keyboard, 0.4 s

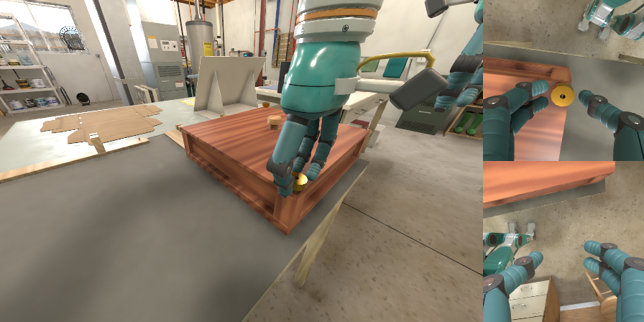R 319 47 258, 0 100 0, 83 0 55, 50, tips 0 -34 146, 12 33 147, -12 33 147. L 75 134 175, 0 100 1, -69 1 -73, 37, tips 0 27 146, 12 -26 147, -12 -26 147. Base. Head -30 32. Camera 250, 0 53 85, 100 0 0

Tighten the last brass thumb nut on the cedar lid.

R> x1 L> d3 k1 q4
